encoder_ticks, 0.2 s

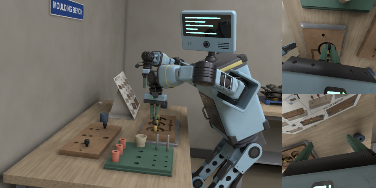R joints 139 76 -98 112 -79 101 -121, 421 -409 171, -1 1 -100, -37 -93 0, 110. L joints 141 43 -113 112 -76 78 -51, 465 200 108, 0 0 -100, 91 -42 0, 10. Torso joints 409. Base. Camera 742 1669 519, -13 -97 -19, -99 12 6
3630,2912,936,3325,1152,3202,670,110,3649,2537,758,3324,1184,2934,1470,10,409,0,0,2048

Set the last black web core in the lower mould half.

3630,2911,936,3326,1152,3202,670,110,3616,2499,757,3347,1154,2899,1534,0,409,0,0,2048
